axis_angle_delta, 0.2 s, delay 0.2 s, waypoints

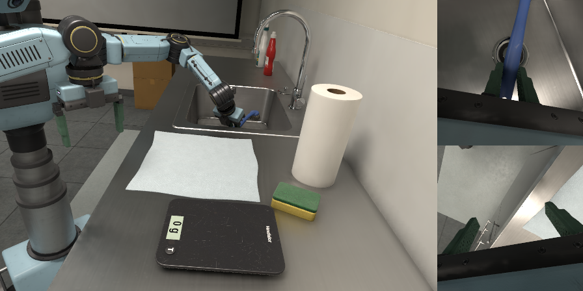R 417 65 1016, 0 0 -100, 0 100 0, 110. L 311 665 824, -12 57 -81, 98 22 0, 24. Camera 1020 -154 1332, -61 63 -48, 69 72 8

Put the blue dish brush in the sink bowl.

right position: 0.0 0.0 0.0
left position: 0.0 -0.1 -6.0; rotation: 0.14 -0.86 -0.50 0.2; gripper: 0.0
